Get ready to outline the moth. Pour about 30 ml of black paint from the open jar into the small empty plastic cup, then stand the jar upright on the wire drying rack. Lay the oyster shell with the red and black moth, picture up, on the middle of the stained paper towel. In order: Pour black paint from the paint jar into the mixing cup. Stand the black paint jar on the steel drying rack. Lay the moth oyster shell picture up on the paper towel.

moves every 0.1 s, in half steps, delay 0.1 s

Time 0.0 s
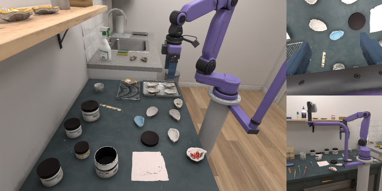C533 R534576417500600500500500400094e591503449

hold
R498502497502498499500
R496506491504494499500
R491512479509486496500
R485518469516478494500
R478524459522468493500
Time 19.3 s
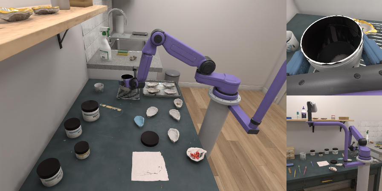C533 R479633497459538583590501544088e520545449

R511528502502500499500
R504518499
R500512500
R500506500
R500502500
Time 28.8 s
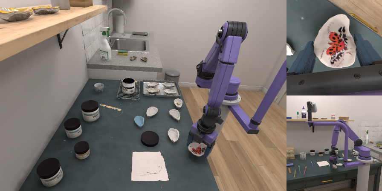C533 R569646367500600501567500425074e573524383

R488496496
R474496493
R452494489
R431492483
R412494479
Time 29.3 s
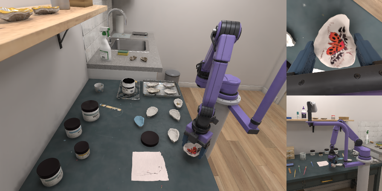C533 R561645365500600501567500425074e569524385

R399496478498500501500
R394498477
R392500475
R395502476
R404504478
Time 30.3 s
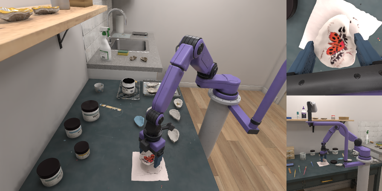C533 R515646355500600500567500426074e543537387

R497500499
hold
hold
R502506499
R502514499
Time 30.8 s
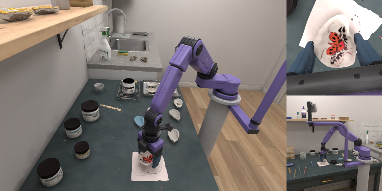C533 R514647355500600500567500425074e543538387

R500522500
R500528500
R500526500
R500520500
R500512500
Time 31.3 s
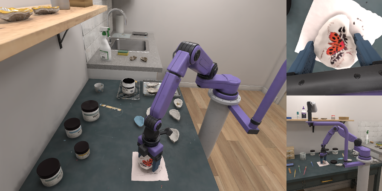C533 R514653355500600500567500425074e541542385

R500506500500500500520
hold
R500502500
hold
hold
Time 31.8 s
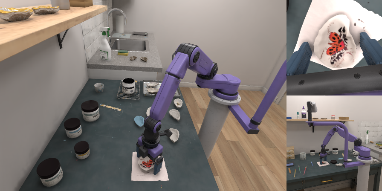C533 R514655355500600500567500426094e541543385

hold
R500492500
R500480500
R501464502
R502448503
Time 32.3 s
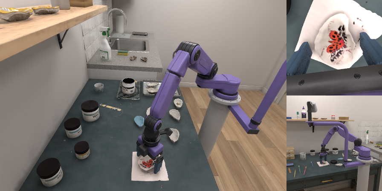C533 R514652355500600500567500425094e541542385

R506434506
R507424507
R510422508
R510428508
R507446507
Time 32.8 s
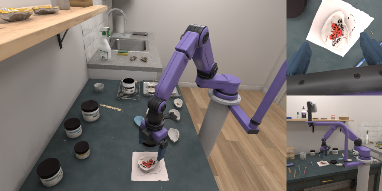C533 R516632356500600500567500426094e547529392

R503466505
R501484502
R500496500
hold
hold
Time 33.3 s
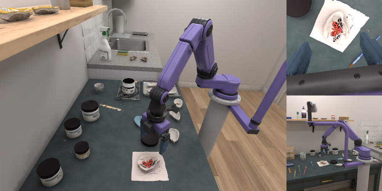C533 R517626357500600500567500425094e550524395

hold
hold
hold
hold
hold
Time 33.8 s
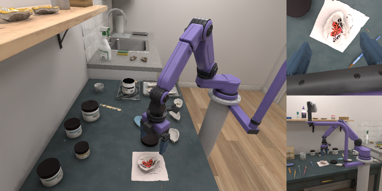C533 R517626357500600500567500425094e550524395

hold
hold
hold
hold
hold
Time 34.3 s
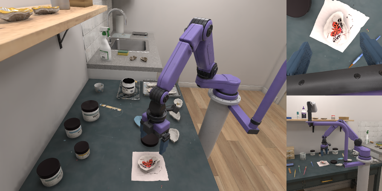C533 R517626357500600500567500425094e550524395

hold
hold
hold
hold
hold
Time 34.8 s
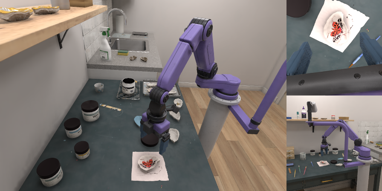C533 R517626357500600500567500425094e550524395

done
